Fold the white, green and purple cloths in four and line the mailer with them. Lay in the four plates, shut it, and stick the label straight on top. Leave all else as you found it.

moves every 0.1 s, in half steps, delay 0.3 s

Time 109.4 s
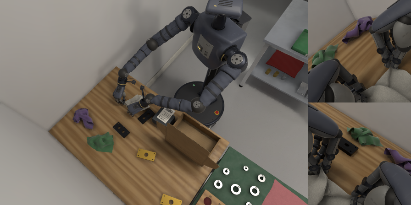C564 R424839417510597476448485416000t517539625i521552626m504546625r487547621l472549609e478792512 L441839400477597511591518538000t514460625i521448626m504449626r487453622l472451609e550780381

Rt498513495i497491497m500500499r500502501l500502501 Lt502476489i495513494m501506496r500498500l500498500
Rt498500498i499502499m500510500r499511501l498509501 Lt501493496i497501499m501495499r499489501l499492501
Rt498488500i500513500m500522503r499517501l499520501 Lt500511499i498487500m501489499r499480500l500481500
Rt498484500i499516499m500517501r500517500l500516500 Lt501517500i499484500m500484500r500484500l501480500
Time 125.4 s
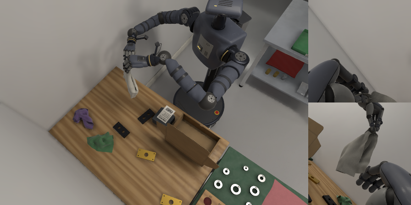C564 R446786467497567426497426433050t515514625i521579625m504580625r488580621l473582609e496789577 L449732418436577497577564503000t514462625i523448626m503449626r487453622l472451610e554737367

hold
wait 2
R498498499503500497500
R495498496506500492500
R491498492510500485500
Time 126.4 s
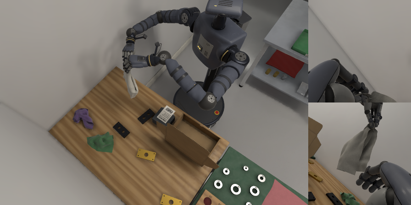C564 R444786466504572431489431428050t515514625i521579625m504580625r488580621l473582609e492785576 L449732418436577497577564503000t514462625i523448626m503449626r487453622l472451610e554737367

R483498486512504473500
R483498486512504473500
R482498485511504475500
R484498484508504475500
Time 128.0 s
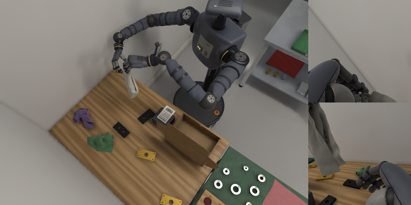C564 R432786453550561439440474424050t515514625i521579625m504580625r488580621l473582609e476779557 L449732418436577497577564503000t514462625i523448626m503449626r487453622l472451610e554737367

R493496484495514475500
R494498482495516475500
R497498482494516474500
R498498480494514474500
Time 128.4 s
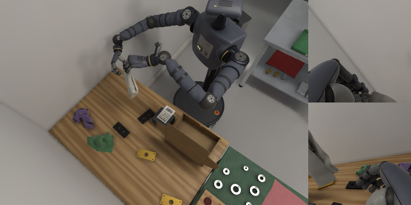C564 R431785449555549432429485431050t515514625i521579625m504580625r488580621l473582609e476780555 L449732418436577497577564503000t514462625i523448626m503449626r487453622l472451610e554737367

R497498482494514476500
R498500487496512483500
R499500492496508489500
hold
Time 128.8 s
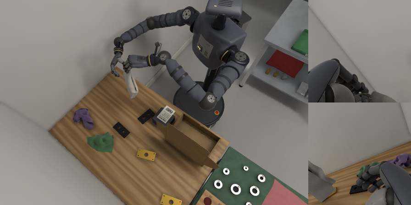C564 R430784445555535424420497440050t515514625i521579625m504580625r488580621l473582609e476782554 L449732418436577497577564503000t514462625i523448626m503449626r487453622l472451610e554737367

R501500498
hold
hold
R498502496497496497500
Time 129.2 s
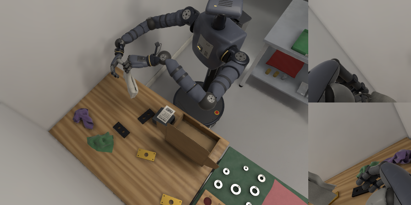C564 R430784444554531422418500443050t515514625i521579625m504580625r488580621l473582609e476782554 L449732418436577497577564503000t514462625i523448626m503449626r487453622l472451610e554737367

R496504489494492492500
R494508476488486487500
R493510468482482485500
R497512463480480483500
R501510464483482486500
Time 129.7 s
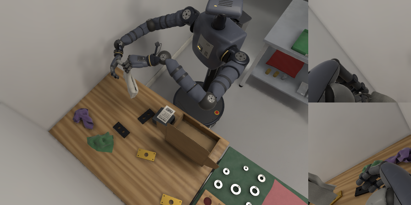C564 R429784441560524424421501438050t515514625i521579625m504580625r488580621l473582609e476785548 L449732418436577497577564503000t514462625i523448626m503449626r487453622l472451610e554737367

R506506468488486490500
R512502473491492492500
R518500476495496496500
R522500477498498499500
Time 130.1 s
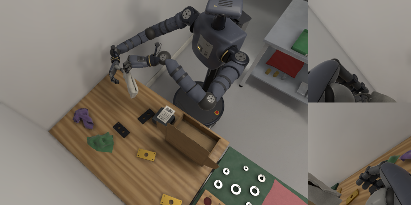C564 R429786434571508430430500428050t515514625i521579625m504580625r488580621l473582609e475789533 L449732418436577497577564503000t514462625i523448626m503449626r487453622l472451610e554737367

R523498475498498499500
R525498474e503502497
R529496475
R528494479
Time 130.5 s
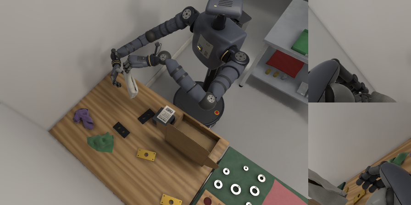C564 R434786429573504432432500427050t515514625i521579625m504580625r488580621l473582609e476790530 L449732418436577497577564503000t514462625i523448626m503449626r487453622l472451610e554737367

R524496484
R516498490
R507500495
hold
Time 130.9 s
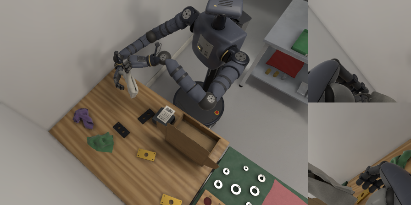C564 R439785424573504432432500427050t515514625i521579625m504580625r488580621l473582609e477791530 L449732418436577497577564503000t514462625i523448626m503449626r487453622l472451610e554737367

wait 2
Rt500506500i500495500m500495500r500495500l500496500
hold
Rt500506500i500495500m500495500r500495500l500496500
Rt500505500i500495500m500496500r500495500l500496500
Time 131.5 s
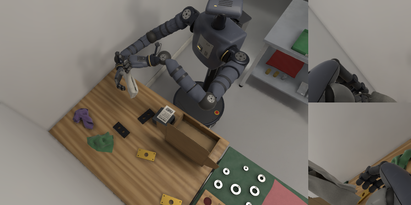C564 R440785423573504432432500427050t515514625i521579625m504579625r488580621l473582609e477792530 L449732418436577497577564503000t514462625i523448626m503449626r487453622l472451610e554737367

Rt500504500i500495500m500496500r500495500
Rt500504500i500495500m500496500r500495500l500496500
Rt500504500i500495500m500496500r500495500l500496500
Rt500505500i500495500m500496500r500495500l500496500
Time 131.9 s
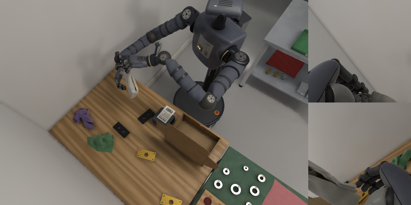C564 R440785423573504432432500427036t515522625i521572625m504573625r488573621l473576609e477792530 L449732418436577497577564503000t514462625i523448626m503449626r487453622l472451610e554737367

Rt500505500i500495500m500496500r500495500l500496500
Rt500505500i500495500m500496500r500495500l500495500
Rt500505500i500495500m500496500r500495500l500495500
Rt500505500i500495500m500496500r500495500l500494500
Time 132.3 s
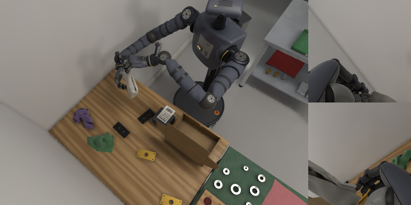C564 R440785423573504432432500427025t515527625i521566625m504568625r488566621l472571609e477792530 L449732418436577497577564503000t514462625i523448626m503449626r487453622l472451610e554737367

Rt499505500i500494500m500496500r500495500l500494500
Rt499505500i500494500m500496500r500495500l500494500
Rt500505500i500494500m500496501r500495500l500494500
Rt500505500i500494500m500495501r500495500l500494500
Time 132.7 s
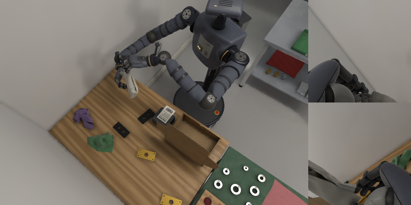C564 R440785423573504432432500427013t516533625i521559626m504563625r488560621l472564610e477792530 L449732418436577497577564503000t514462625i523448626m503449626r487453622l472451610e554737367

Rt500506500i500494499m500495500r500495500l500494500
Rt500506500i500493498m500494499r500495500l500494500
Rt500507499m500494499r500495500l501494500
Rt500508499m500495500r500496500
